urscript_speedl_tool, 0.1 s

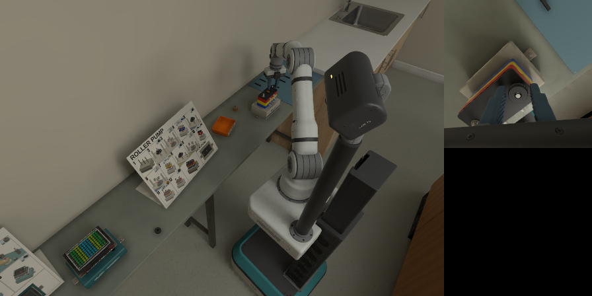R 291 927 1278, 1 100 0, 97 0 24, 33. Base. Camera 1947, 0 75 66, 100 0 0

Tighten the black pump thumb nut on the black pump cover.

speedl(in_tool([0.000, 0.000, 0.000, -0.01, 0.01, -2.01]), a=5)
rq_move(179)
set_base([0.000, 0.000, 0.00])
